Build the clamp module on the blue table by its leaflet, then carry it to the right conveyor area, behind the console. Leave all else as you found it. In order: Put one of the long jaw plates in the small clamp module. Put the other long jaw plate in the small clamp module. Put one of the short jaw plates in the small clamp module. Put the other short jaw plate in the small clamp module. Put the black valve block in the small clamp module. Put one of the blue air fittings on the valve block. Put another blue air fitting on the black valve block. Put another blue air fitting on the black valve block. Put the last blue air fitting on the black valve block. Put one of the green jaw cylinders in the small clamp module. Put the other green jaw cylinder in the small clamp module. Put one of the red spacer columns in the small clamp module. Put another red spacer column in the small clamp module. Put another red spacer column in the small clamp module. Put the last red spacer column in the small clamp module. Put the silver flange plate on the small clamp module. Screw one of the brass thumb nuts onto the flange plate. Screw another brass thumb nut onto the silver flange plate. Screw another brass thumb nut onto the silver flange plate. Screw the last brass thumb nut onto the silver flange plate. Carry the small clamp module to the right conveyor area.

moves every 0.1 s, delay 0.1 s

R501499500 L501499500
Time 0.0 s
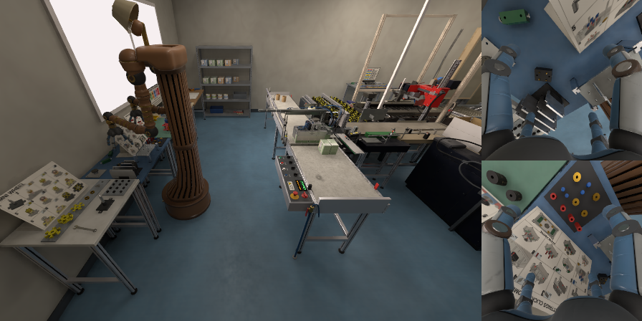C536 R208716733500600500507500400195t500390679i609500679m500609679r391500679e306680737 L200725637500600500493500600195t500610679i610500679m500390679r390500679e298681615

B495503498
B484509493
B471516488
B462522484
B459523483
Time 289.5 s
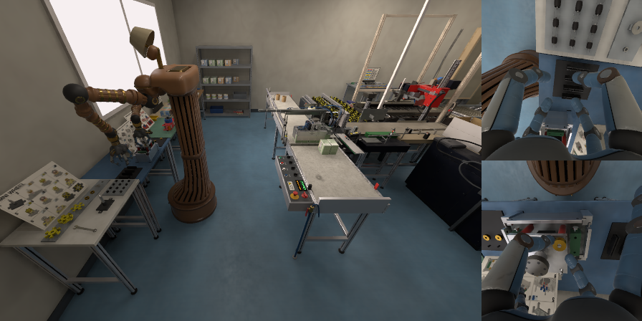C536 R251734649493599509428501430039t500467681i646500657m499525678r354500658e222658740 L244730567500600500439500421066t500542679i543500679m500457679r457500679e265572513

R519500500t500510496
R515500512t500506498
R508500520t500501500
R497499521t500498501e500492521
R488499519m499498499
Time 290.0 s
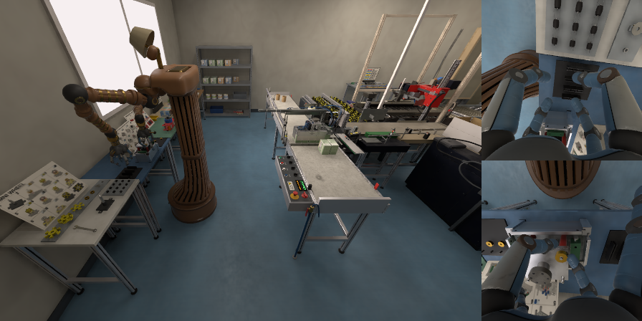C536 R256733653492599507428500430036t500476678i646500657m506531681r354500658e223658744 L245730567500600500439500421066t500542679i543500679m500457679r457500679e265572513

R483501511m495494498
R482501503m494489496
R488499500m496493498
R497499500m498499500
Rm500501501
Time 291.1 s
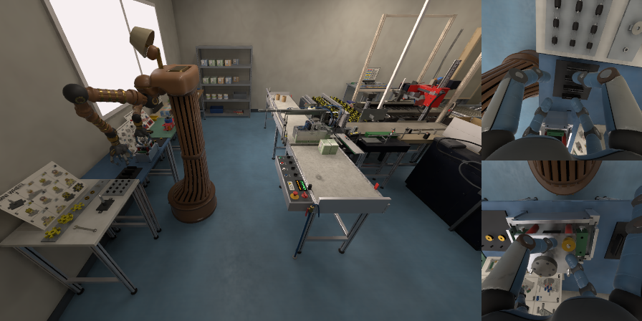C536 R248734653493599508428500431031t500474679i646500657m500525679r354500658e222657744 L244730567500600500439500421066t500542679i543500679m500457679r457500679e265572513

R514499483e498504479
R520500489t500508497e500505484
R518500499499498501500t500511496e501503495
R506500510499486501500e496489508
R493500516500472500500t500501500e490474516
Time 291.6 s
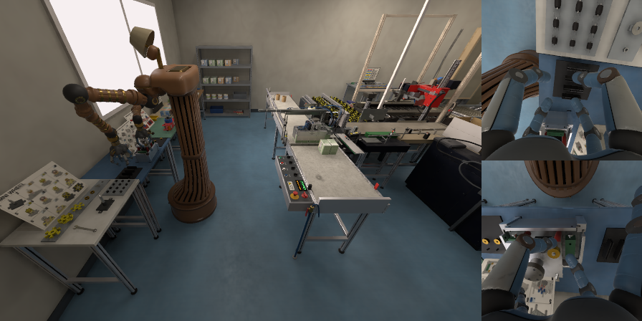C536 R255734648492599508431500427030t500476678i646500657m500525679r354500658e221656739 L245730566500600500439500421066t500542679i543500679m500457679r457500679e265572513

R492500513500460499500t500498501e487466512
R498500506500454499500e487466504
R501500502500460500500e489470500
R502500501500470500500t500498500
R501500501500484500500
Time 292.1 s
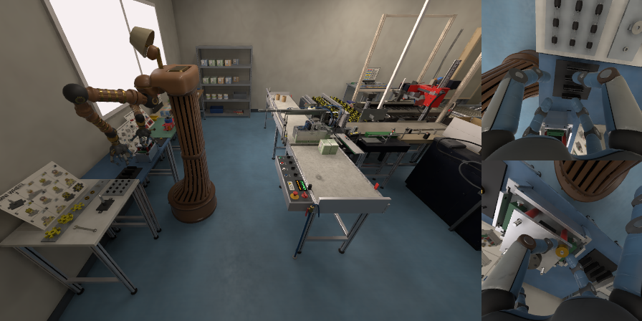C536 R252734652488599501498501400030t500475679i646500657m500525679r354500658e215640741 L244730567500600500439500421066t500542679i543500679m500457679r457500679e265572513

hold
R500500502499500500500
Rt500499501
R501499501
hold
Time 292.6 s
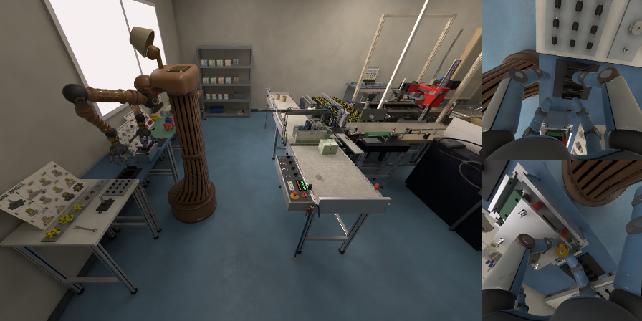C536 R252734652488599499507500400031t500475678i646500657m500525679r354500658e215639742 L244730567500600500439500421066t500542679i543500679m500457679r457500679e265572513

hold
hold
Rt500505500m500495500
hold
Rt500506500m500494500
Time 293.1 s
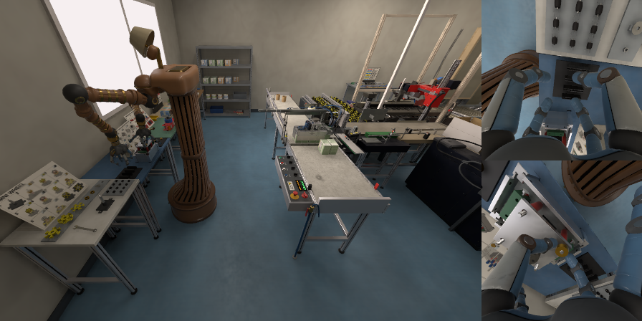C536 R252734652488599499507500400026t500477679i646500657m500523679r354500658e215639742 L244730567500600500439500421066t500542679i543500679m500457679r457500679e265572513

Rm500499500
Rt500510494i497500503m500484491r503500502
Rt500520487i493500506m500470480r508500506
R501500500500504500500t500527482i493500506m500460471r508500506
R501499501500512500500t500526483i492500506m500462473r508500506
R502499500500517500500i492500506r508500506
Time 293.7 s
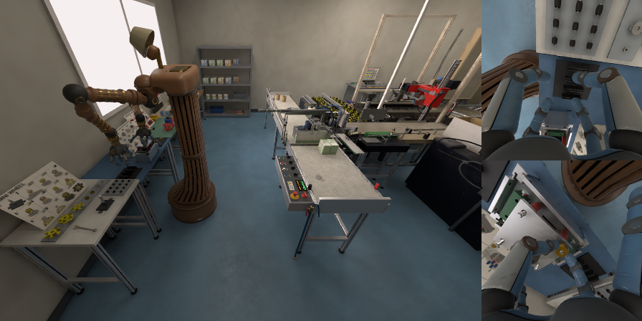C536 R252734652488599500502500400020t500480678i640500663m501520678r362500663e215641742 L244730567500600500439500421066t500542679i543500679m500457679r457500679e265572513

R502499500500518500500i492500506m498463473r508500505e503511500
R502499500500518500500i492500505r508500505
R502499500500518500500i492500505r508500505
R502499500499518500500i492500505r507500504
R502499500499518500500i492500505m496463473r507500504
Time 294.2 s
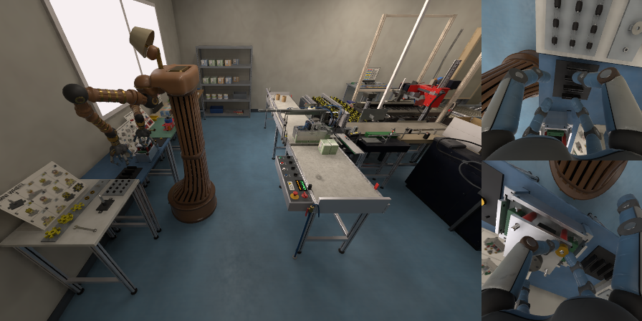C536 R252734652490599504467500405020t500480678i628500671m502520678r374500671e218648743 L244730567500600500439500421066t500542679i543500679m500457679r457500679e265572513

R502499500500518500500i492500504r507500504
R502499500500518500500e505511499
R502499500500518501500m494463473r506500503
R502499500500518500500i496500501
R502499500500519500500
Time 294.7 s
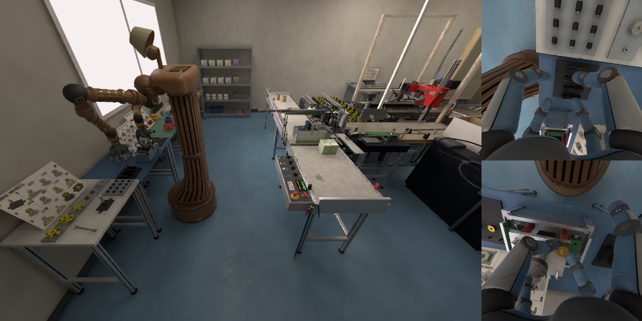C536 R252734652491599507438500422020t500480678i618500676m504520678r383500676e221656743 L244730567500600500439500421066t500542679i543500679m500457679r457500679e265572513

R502499500500519500500
R502499499500518500500
R502499499499518500500t501526483m491463474e506511500
R502499499499519501500
R500499501500519501500t501524485i500500501m491466477e504506500
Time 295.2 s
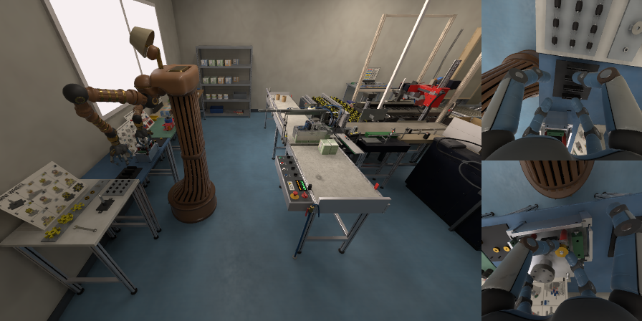C536 R252734652494599510415500448020t500480678i615500677m504520678r384500677e225663744 L245730567500600500439500421066t500542679i543500679m500457679r457500679e265572513

R500499501500518500500t501519488i499500501m491471482r502500501e498495499
R500499501500518500500t501522486m490468478r501500501e497494499
R500499501500514500500t501525484m490465475
Rt502526483i501500500m490464474
R501499501500502500500t502526483
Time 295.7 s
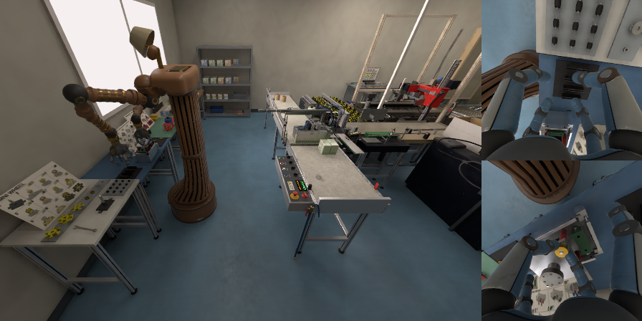C536 R252734652497599511403500475020t500480678i615500678m504519678r385500678e225663743 L244730567500600500439500421066t500542679i543500679m500457679r457500679e265572513

Rt502526483m489464474r500500499
Rt502526483
Rt502526483
Rt502526483m488464474r499500500
Rt501514492m496480489
Rt500499500m500499500r501500500
Rm500501500
Rt500499500m499502500
Rt500499499m498502499
Rt500498499i502500499m498503499r497500499
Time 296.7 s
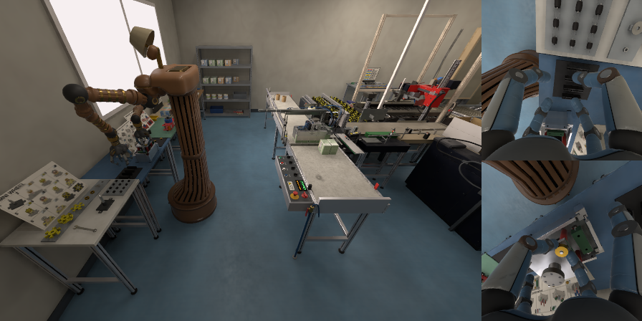C536 R252734652497599511403500476025t500477679i616500677m505522679r386500677e225663743 L244730567500600500439500421066t500542679i543500679m500457679r457500679e265572513

R501500501t500495500i514500493m497506500r488500494
Ri520500488m497505501r478500488
Ri520500487
Ri516500488r482500488
Ri511500491m499501500r488500491
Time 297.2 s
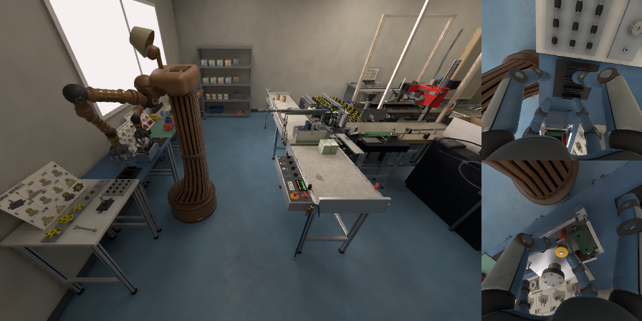C536 R252734652497599511403500476035t500472679i636500665m501527678r365500666e225663743 L244730567500600500439500421066t500542679i543500679m500457679r457500679e265572513

hold
Ri503500497m499501500r496500497
Ri502500498r498500498
R501499501500490500500r499500499
R502499501500471500500e487479495
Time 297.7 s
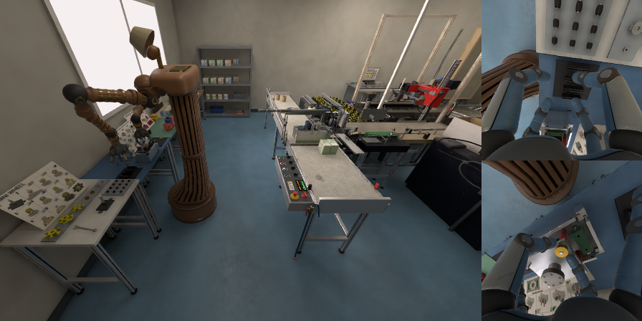C536 R252734652497599511403500474036t500472679i645500658m500528678r355500658e225662743 L244730567500600500439500421066t500542679i543500679m500457679r457500679e265572513

R502500501500458500500
R502499501499455500500e484468496
R502499502499456500500
R501499503500456500500e487467497
R501499502500456500500
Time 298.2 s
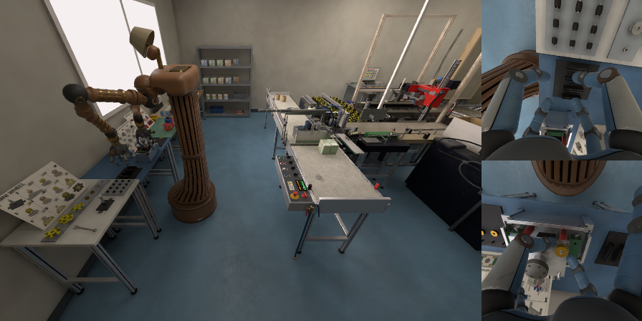C536 R253734652490599506451500413036t500472679i646500657m500528678r355500658e216644740 L244730567500600500439500421066t500542679i543500679m500457679r457500679e265572513

R501499502500456499500
R501499502500466499500e493474499
R501499501500485500500
R501500501500497500500
hold
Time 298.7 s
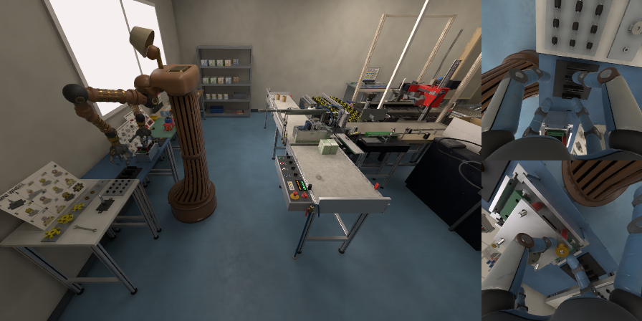C536 R252734652488599500507501400036t500472679i646500657m500528678r355500658e213634739 L244730567500600500439500421066t500542679i543500679m500457679r457500679e265572513

hold
Rt500504500m500496500
R502499502
Rt500505500m500496500
Rt500504500m500496500
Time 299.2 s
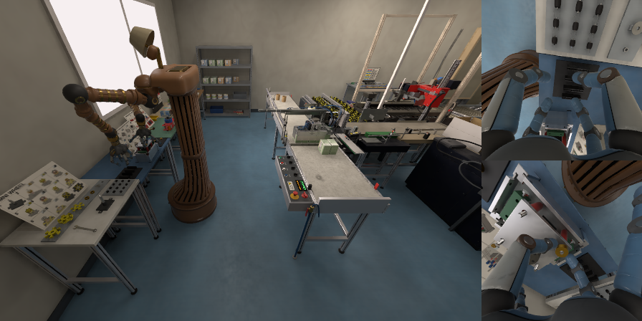C536 R253734652489599500507501400028t500476679i646500657m500524679r355500658e213634739 L244730567500600500439500421066t500542679i543500679m500457679r457500679e265572513

Rt500504500m500496500
Rt500505500m500498500
Rt500505497i499500501m500492496r501500501
Rt500515491i496500504m500477487r504500504
R501500501499504500500t500523484i493500506m500465476r507500506
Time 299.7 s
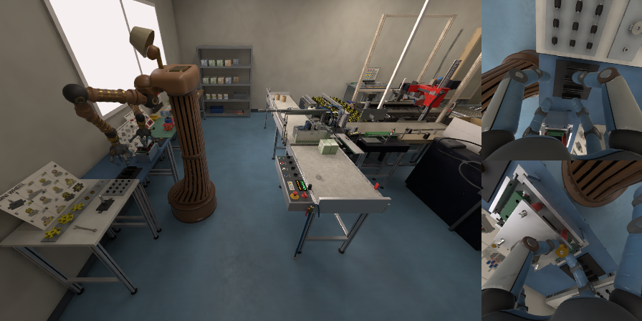C536 R253734652489599500507501400022t500480678i645500658m500522679r356500659e213634739 L244730567500600500439500421066t500542679i543500679m500457679r457500679e265572513

R501500501500511500500t500525483i492500506m500463473r508500506
R501499501500515500500t500525484i492500506m501463474r508500506
R502499501500516500500i492500506m499463474r508500506
R502499501500517500500i492500505r508500505
R502499500500517500500i492500505m495464474r508500505e503510499
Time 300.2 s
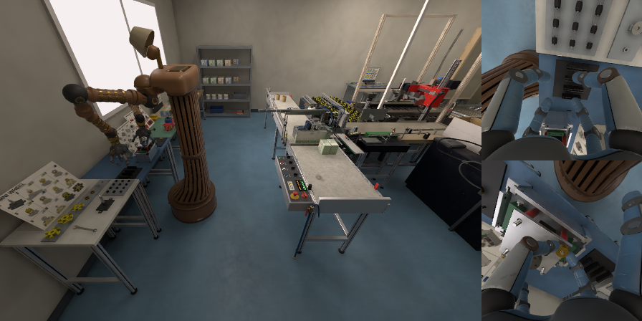C536 R252734652489599503479500402020t500481678i632500668m505520678r368500668e215641741 L244730567500600500439500421066t500542679i543500679m500457679r457500679e265572513

R503499500500517500500i492500505r508500505
R503499500500517500500i492500505m491464475r508500505
R503499500500513500500i491500505m490465475r509500505
Rt501525484i492500504m488465475
hold
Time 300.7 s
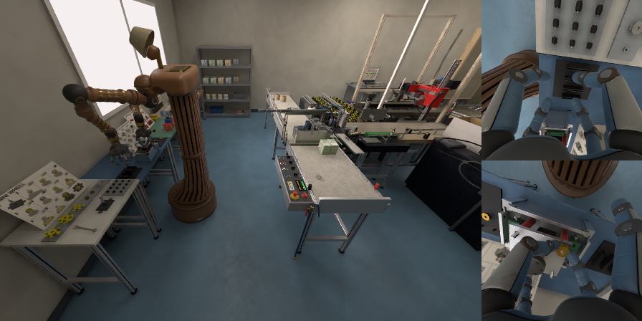C536 R252734652490599505456501410019t500481678i620500675m507520677r380500675e217645741 L244730567500600500439500421066t500542679i543500679m500457679r457500679e265572513

R503499500500501500500t501525484i496500502m486465475r504500502
hold
Rt502525484m486465475
Rt502525483m486465475
R501499501500500500500t502525483m486465475
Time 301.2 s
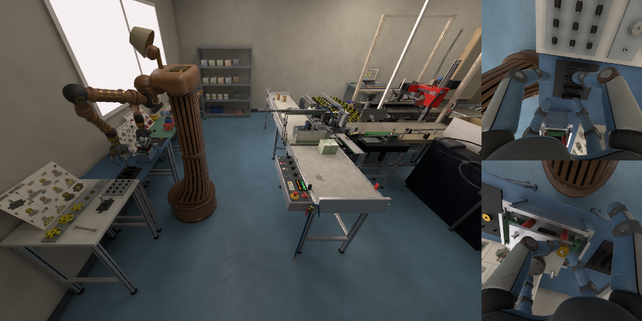C536 R252734652490599506456501410020t500481678i616500677m506520677r384500677e217645741 L244730567500600500439500421066t500542679i543500679m500457679r457500679e265572513

Rt502525483m485465475
Rt502525483
Rt502525484m484465475
Rt501516491m494476486
Rt500503498m498496498
Rt500499500m500501500
Rt500499500m499501500
Rt500499500m499502500
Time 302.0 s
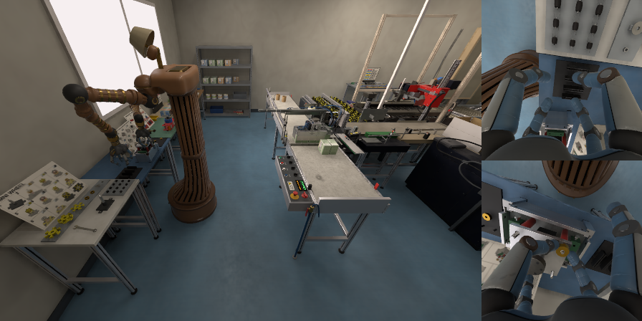C536 R252734652490599506456501410024t500478678i616500677m508522678r384500677e216645741 L244730567500600500439500421066t500542679i543500679m500457679r457500679e265572513

R501500501t500498499
Rt500497499m499503499
hold
Rt500498500i506500497m498502500r495500497
Rt500498501i517500491m496502502r483500491
Rt500498501i519500489m495502502r481500489
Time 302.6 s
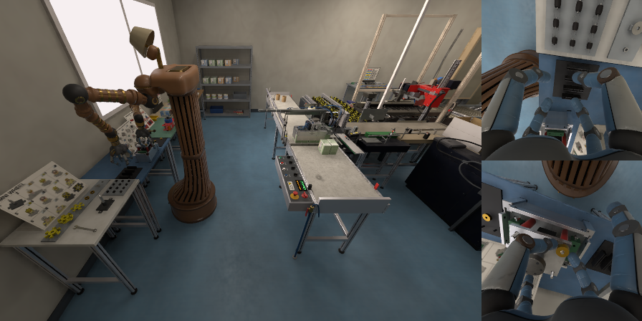C536 R252734652490599506456501410031t500475678i619500676m506525677r381500676e217645741 L244730567500600500439500421066t500542679i543500679m500457679r457500679e265572513

Rt500498501i518500489m496502501r484500489
Ri514500490r488500491
Ri510500492r490500492
R502499501499495500500
R503499501499482500500
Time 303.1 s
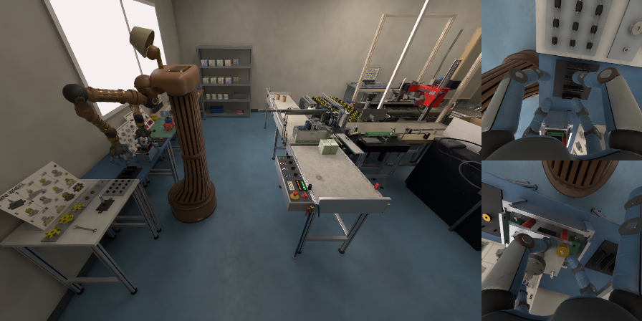C536 R252734652490599505457501410035t500473679i643500661m501527679r358500661e216645741 L244730567500600500439500421066t500542679i543500679m500457679r457500679e265572513

R502499501500471500500i503500497
R502499501500467500500i504500496r499500499e491474498
R502500502500472500500r499500499
R501499502500485500500i503500497m499500500r499500499
R501499501r499500499
